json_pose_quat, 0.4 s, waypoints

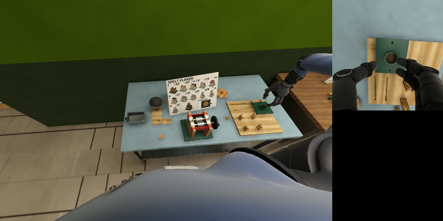R 550 -946 100, 0 0 -100, -99 12 0, 49, tips 0 -38 177, 15 34 178, -15 34 178. Base. Camera 123 -27 893, 53 -10 -84, -20 -98 -1
{"arm": {"position": [0.550, -0.946, 0.100], "rotation": [0.002, 0.662, -0.749, -0.001], "gripper": 0.049, "thumb": [0.000, -0.038, 0.177], "index": [0.015, 0.034, 0.178], "middle": [-0.015, 0.034, 0.178]}, "base": [0.000, 0.000, 0.000]}

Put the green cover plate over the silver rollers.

{"arm": {"position": [0.537, -0.946, 0.076], "rotation": [0.004, 0.662, -0.749, -0.005], "gripper": 0.071, "thumb": [0.000, -0.050, 0.177], "index": [0.015, 0.049, 0.178], "middle": [-0.015, 0.049, 0.178]}}
